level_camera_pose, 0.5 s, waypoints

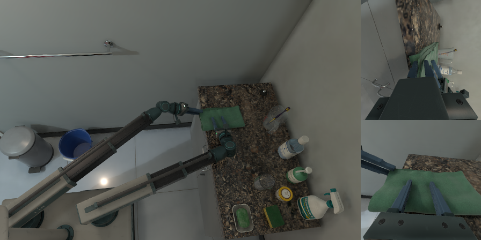R 307 1179 597, -11 39 91, 99 0 12, 47. L 202 1182 637, 91 40 11, 40 -91 5, 17. Camera 2075, 7 90 44, 100 -7 0
R577795399489539591599500512047 L550795409591540511540409505017

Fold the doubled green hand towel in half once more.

R577795399489538592599500512047 L550795409591540511540408505010
